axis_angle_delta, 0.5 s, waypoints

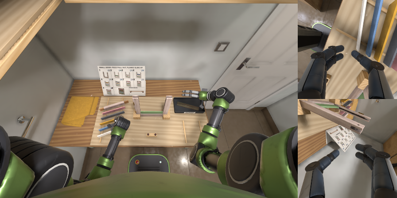R 535 -249 342, 33 88 -34, -33 45 83, 39, tips 0 -29 145, 12 28 146, -12 27 146. L 354 217 129, -15 15 -98, 93 37 -8, 18, tips 0 18 146, 12 -16 146, -12 -17 147. Base. Head 0 60. Camera 98 0 1042, 49 0 -87, 0 -100 0

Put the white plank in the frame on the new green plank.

right position: 0.0 0.0 0.0; gripper: 4.0; thumb: 0.0 0.0 0.1; index: 0.0 0.0 0.0; middle: 0.0 0.0 0.0
left position: -0.3 9.7 -4.1; rotation: 0.80 -0.36 0.49 0.8; gripper: 1.8; thumb: 0.0 0.0 0.0; index: 0.0 0.0 0.0; middle: 0.0 0.0 0.0
base: 0.0 0.0 0.0
head: 0.1 0.0
